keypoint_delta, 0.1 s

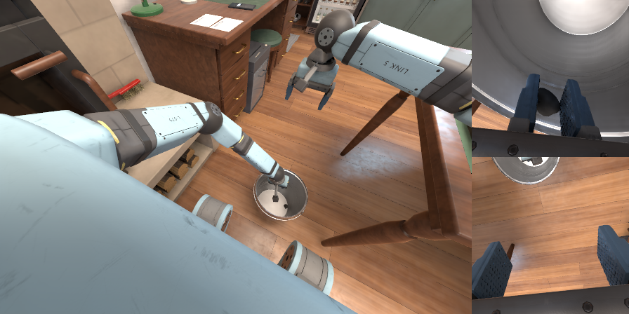R 219 318 426, 0 100 0, -88 0 47, 94. L 241 801 342, 34 93 11, -86 27 44, 25. Camera 1061, 0 84 54, 100 0 0

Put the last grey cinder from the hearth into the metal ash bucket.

R500500500 L519544494512497481468511504
